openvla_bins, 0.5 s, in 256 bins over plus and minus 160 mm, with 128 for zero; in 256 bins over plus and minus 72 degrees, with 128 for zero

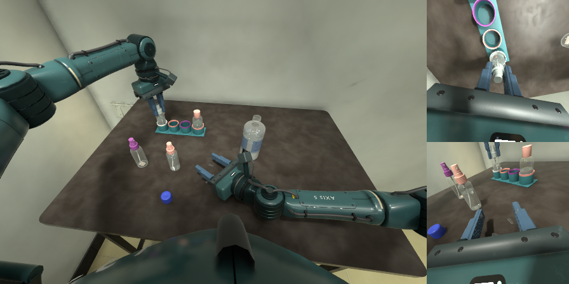R -18 65 512, -69 -34 64, 71 -50 50, 56. L -201 -117 613, 0 71 71, -58 57 -57, 22. Base. Head 5 45. Camera 442, 0 -71 -71

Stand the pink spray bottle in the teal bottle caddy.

128 128 128 128 128 128 131 128 128 128 128 128 128 89 128 128 128 128 128
